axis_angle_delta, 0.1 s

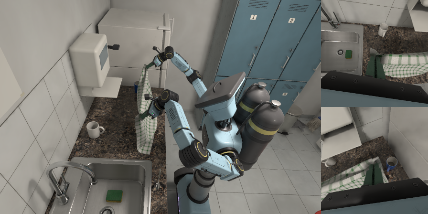R 491 -558 339, 72 -14 -68, -18 -98 1, 3. L 490 5 339, 62 -13 -77, -21 -98 0, 3. Camera 453 773 1064, -5 -76 -65, -100 0 8

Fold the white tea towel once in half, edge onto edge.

right position: 3.1 0.0 -3.5; rotation: -0.55 -0.83 -0.07 0.5; gripper: 0.5
left position: 3.0 0.1 -3.4; rotation: -0.31 -0.95 0.00 1.6; gripper: 0.5
